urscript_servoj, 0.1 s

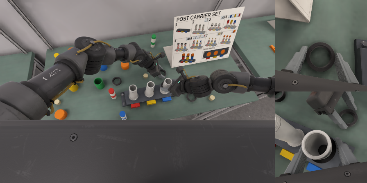R joints 51 51 -93 123 -23 -40 -103, 433 -163 88, 43 46 -78, 73 -68 0, 58. L joints 67 -10 -117 45 -21 13 -109, 560 -159 18, 7 -63 -78, -99 -12 0, 58. Torso joints 920. Base. Camera 110 -1 713, 41 0 -91, 0 -100 0
servoj([0.8987, 0.8928, -1.6193, 2.1419, -0.3982, -0.6953, -1.8057]) # right
rq_move(121) # right
servoj([1.1649, -0.1693, -2.0506, 0.7941, -0.3710, 0.2318, -1.8997]) # left
rq_move(121) # left
set_torso([0.920])
set_base([0.000, 0.000, 0.0000])

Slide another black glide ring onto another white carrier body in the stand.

servoj([0.8221, 0.8752, -1.6221, 2.0662, -0.2939, -0.6682, -1.9202]) # right
rq_move(143) # right
servoj([1.1650, -0.1675, -2.0506, 0.7958, -0.3710, 0.2314, -1.9002]) # left
rq_move(145) # left
set_base([0.000, 0.000, -0.0002])
